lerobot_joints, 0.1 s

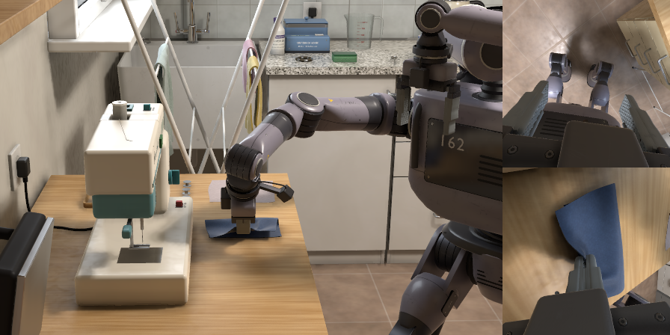R joints 100 17 -116 41 -79 111 -115, 535 -312 29, -37 -35 -86, -63 -59 51, 2. L joints 145 5 -103 77 -36 97 -111, 341 -3 278, 0 0 -100, 0 -100 0, 94. Torso joints 214. Camera 1745 822 710, -70 -64 -31, -68 74 1
{"right_j1.pos": 100.0, "right_j2.pos": 17.0, "right_j3.pos": -115.9, "right_j4.pos": 40.9, "right_j5.pos": -78.5, "right_j6.pos": 111.1, "right_j7.pos": -114.6, "right_grip.pos": 2, "left_j1.pos": 144.6, "left_j2.pos": 4.9, "left_j3.pos": -103.3, "left_j4.pos": 76.6, "left_j5.pos": -35.8, "left_j6.pos": 97.1, "left_j7.pos": -111.5, "left_grip.pos": 100, "t1.pos": 214.0}

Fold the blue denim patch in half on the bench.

{"right_j1.pos": 100.0, "right_j2.pos": 16.9, "right_j3.pos": -115.9, "right_j4.pos": 40.7, "right_j5.pos": -78.6, "right_j6.pos": 111.1, "right_j7.pos": -114.8, "right_grip.pos": 32, "left_j1.pos": 144.6, "left_j2.pos": 4.9, "left_j3.pos": -103.3, "left_j4.pos": 76.7, "left_j5.pos": -35.8, "left_j6.pos": 97.1, "left_j7.pos": -111.5, "left_grip.pos": 100, "t1.pos": 214.0}
